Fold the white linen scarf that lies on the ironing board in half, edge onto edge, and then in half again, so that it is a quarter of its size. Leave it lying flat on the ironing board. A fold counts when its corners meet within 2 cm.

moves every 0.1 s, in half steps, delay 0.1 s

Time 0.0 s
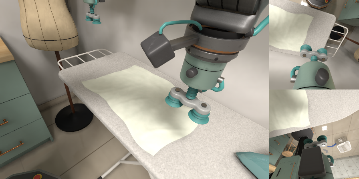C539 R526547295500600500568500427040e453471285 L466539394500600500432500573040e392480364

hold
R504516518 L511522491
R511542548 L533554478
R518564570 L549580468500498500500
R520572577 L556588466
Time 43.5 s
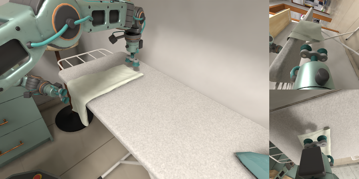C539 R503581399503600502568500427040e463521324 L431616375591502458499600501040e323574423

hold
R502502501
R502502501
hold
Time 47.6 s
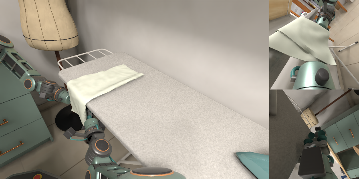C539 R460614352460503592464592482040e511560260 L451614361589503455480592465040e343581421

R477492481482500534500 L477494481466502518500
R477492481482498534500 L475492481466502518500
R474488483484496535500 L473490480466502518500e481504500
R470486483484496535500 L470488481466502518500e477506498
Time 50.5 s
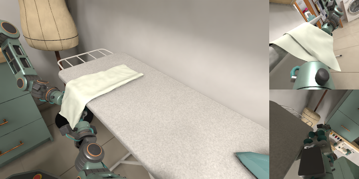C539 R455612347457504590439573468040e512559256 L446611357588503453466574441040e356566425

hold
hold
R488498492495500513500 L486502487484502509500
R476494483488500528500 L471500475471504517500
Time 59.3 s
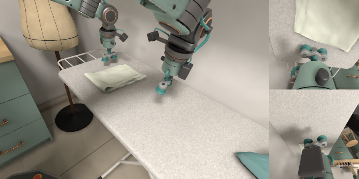C539 R527567339491599510447504416040e474483286 L478582406500600500422500438040e408502373

hold
L481502468
L463506436498498499500
L456516426
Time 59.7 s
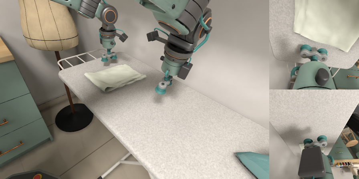C539 R527568339491599510447504415040e474483286 L476583402500600500422500438040e406497370

L463530436500498500500
R499500502 L479546463
L496550488
L508534501497506501500
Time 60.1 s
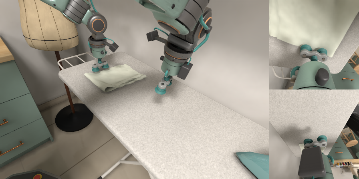C539 R527567339491599510447504416040e474483286 L469590391501600500422501437040e405495368

R500500500 L516512503500512500500
L520502505500514500500
L518496504500514500500
L513474505500510500500
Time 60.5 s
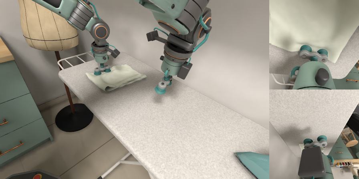C539 R527567339491599510447504416040e474483286 L472593392500600500418500443040e408498368

L508452507
L512448527500504500500
L522458554500508500500
L532478572500512500500
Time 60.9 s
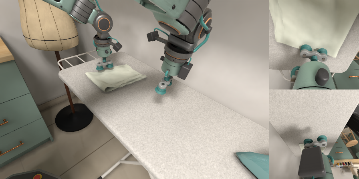C539 R527567339491599510447504416040e474483286 L475584396500600500415500447040e407498369

L533492575500512500500
L522498548
L507498517
hold
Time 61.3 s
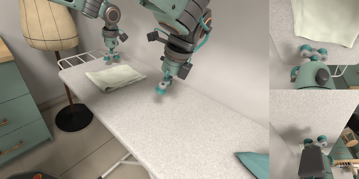C539 R527568339491599510447504416040e474483286 L481582408500600499412500453040e410505374

hold
hold
hold
hold
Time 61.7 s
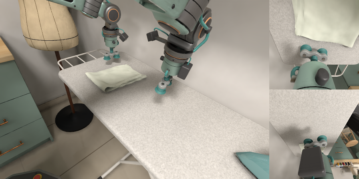C539 R527567339491599510447504416040e474483286 L481582408500600500412500453040e410505374

hold
L500500500e507506492
Le510510491
L500500500
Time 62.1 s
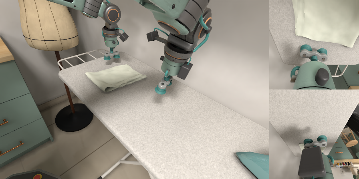C539 R527567339491599510447504416040e474484285 L481582408500600500412500453040e411506372

Le507512498
L507500492500512500500
L522502474500538500500
L536504457500558500500
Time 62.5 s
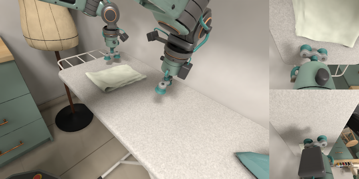C539 R527567339491599510447504416040e474484285 L482582407500600500409500458040e413509371

L542508451500564500500e525544490
L542514453500564500500
L538524456499560502500
L528534467500548500500
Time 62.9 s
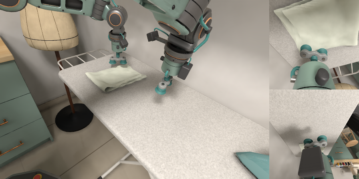C539 R527567339491599510447504416040e474484285 L490584397500600500400500503040e418519369

L515544482
L508538494500510500500e509534503
L510520495500508500500e506532508
L515506494500512500500
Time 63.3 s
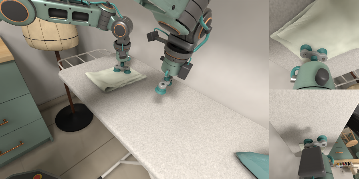C539 R527567339491599510447504416040e474483285 L494592393499600500402499521040e420526369

L517502493500512500500
L515490494500510500500
L508468496
L494454511500492500500
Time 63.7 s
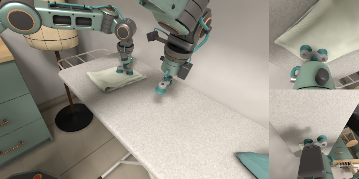C539 R527567339491599510447504416040e474483286 L497591392500600500404500528040e420530370

L476458532498474499500
L462470550498458499500
L456482559500450500500
L453490562500448500500
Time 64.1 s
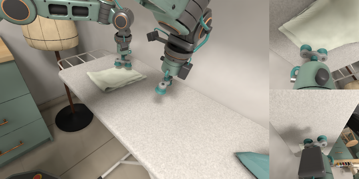C539 R527567339491599510447504416040e474483285 L492583400500600500400500507040e417519373

L453496562500448500500
L462496550500458500500
L480498527502478501500
hold
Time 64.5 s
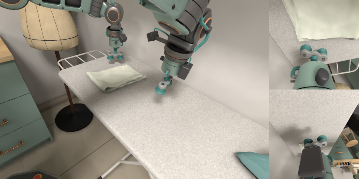C539 R527567339491599510447504416040e474483285 L483582411500600499403500475040e413513376

L501500498500500500500
L501500498500500500500
R495502521499486496500 L487498506500504500500
R488510566495458490500 L461496520500512500500
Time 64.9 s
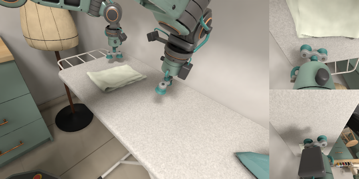C539 R527567339491599510447504415040e474484287 L483582411500600500403500474040e413513376

R482520602492436487500 L441496530500520500500
R474524618492430487500 L438498533500522500500
R470526617494430487500 L445498530500520500500
R468530612495430490500 L454496522500516500500
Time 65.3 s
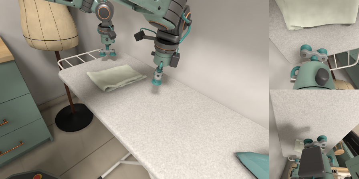C539 R523571360497600503489502401040e470495304 L472582417500600500401500487040e409505374

R465532608496432492500 L468496514500510500500
R462534605499434496500 L482500509499506502500
R461534601502438494500 L494500504
R461534594503442492500
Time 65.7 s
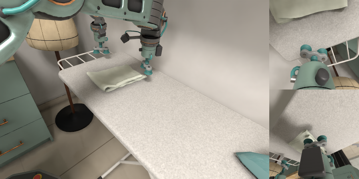C539 R515578382501600500536500407040e469512317 L466581420500600500400500494040e408503374

R464536581505450491500
R471544560506462494500 L498500499
R483550538504476495500
R494550517503490497500
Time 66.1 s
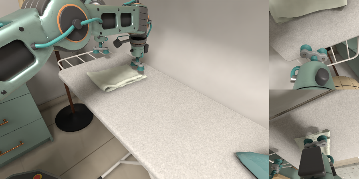C539 R508587397505600504564500423040e467526324 L466581420500600500400500494040e408503374

R495538507503496499500
R490518505500494500500
R483506507500490500500
R482502509500488500500
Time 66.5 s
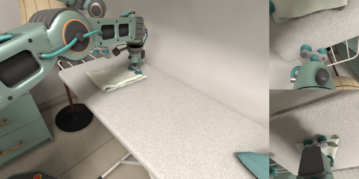C539 R506593399506600505568500427040e466529325 L466581420500600500400500494040e408503374

R484488509500490500500
R492462506e499488497
R505442487497500501500e506472489
R524438455496504505500e515448475
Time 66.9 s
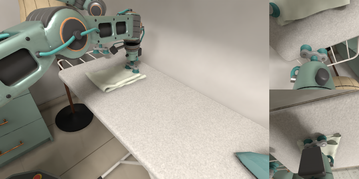C539 R504588400505600505572500431040e466526325 L466581420500600500400500494040e408503374

R538446426494506506500e519432464
R547458408493508508500
R551468401494510506500 L505498498500498500500
R549474401497508503500 L515500493500494500500
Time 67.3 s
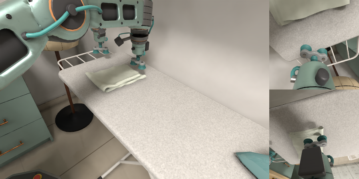C539 R512578385501600501569500428040e469511317 L466581420500600500400500494040e408503374

R549476401499508502500 L528502486500490500500
R550480399499508502500 L541502478501484498500
R552484397499508502500 L555502470501480498500
R552488397498508499500 L567502466500476500500
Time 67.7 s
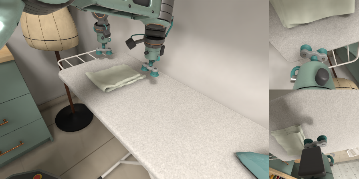C539 R522574365500600501565500424040e469499309 L473582416500600500401500485040e410507375

R541492417498508499500 L559502470500478500500
R521498458 L533502484
R506498489
hold
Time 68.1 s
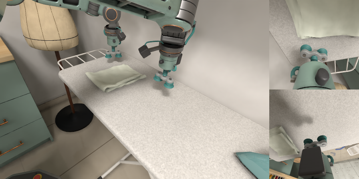C539 R530573351500600500562500422040e470496305 L482582411500600500404500474040e412512376

R497500501
L501500498500500500500
hold
hold
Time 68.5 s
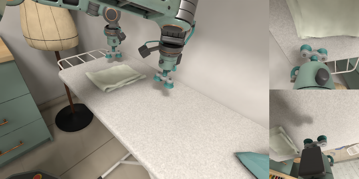C539 R530572351501600500562500422040e470496305 L482582411500600500404500474040e412512375

R487502531500498500500 L500502513486482487500
R476506564 L498504523471464475500
R468510582499496502500 L498506531460454469500
R464514585 L498508529457454470500e452512577
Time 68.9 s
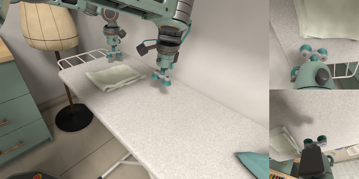C539 R526573359500600500563500422040e471500308 L482582414512599488409506458040e406511385

R462518586502496501500 L500506525458460475500
R458522591503494499500 L502502520462466481500
R455524593501494498500 L499502515475478487500
R456528591501494498500 L497502508486488493500
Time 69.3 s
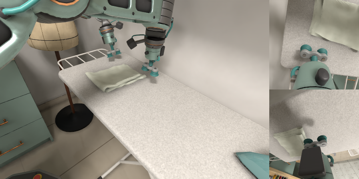C539 R518577378500600500565500424040e471511315 L483584419533589468426504433040e398516397

R457530582503494497500
R460532573506494496500
R470538555506496496500
R482544534504498495500 L500498500
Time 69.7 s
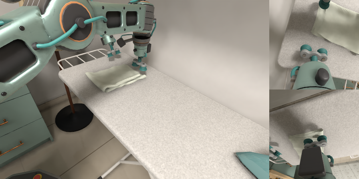C539 R509583394502600502568500427040e469525322 L482584419536587466428503431040e397516399

R492546516503498497500e496530511
R498540506e500522506
R495526502502496501500e501516504
R490510505500494500500e495504502
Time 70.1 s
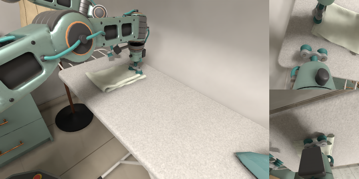C539 R508592397503600503569500428040e468530324 L482584419536587466428503431040e398516399

R485502507500492500500e492500504
R485496507500492500500
R492476504
R498452499500496500500
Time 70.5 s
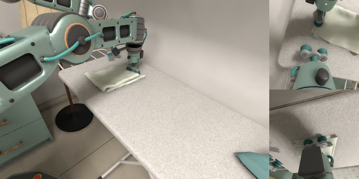C539 R505592398503600504573500431040e467529325 L482584419536587466428503431040e397516399

R498442482500488500500
R491446465497476503500
R488456449494464504500
R488470443494458506500
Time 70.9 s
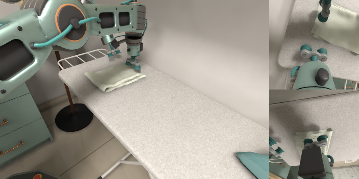C539 R504581394502600503580500441040e465517322 L482584419536587466428503431040e397516399

R491484459494470504500
hold
hold
R500502500
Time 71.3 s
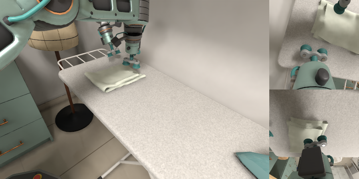C539 R502578388500600500589500455040e464512320 L482584419536587466428503431040e397516399

hold
hold
hold
hold
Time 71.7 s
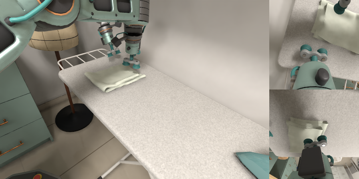C539 R502578387500600500589500455040e464512320 L482584419536587466428503431040e398516399

hold
R502500501e492486497
Re489476494
hold
Re494482494
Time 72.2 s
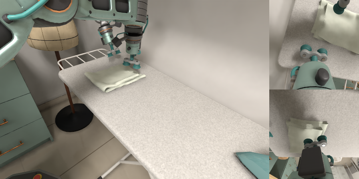C539 R502578388499600500589501455040e463509319 L482584419536587466428503431040e398516399

hold
Re499484491
R500500500501500498500
hold
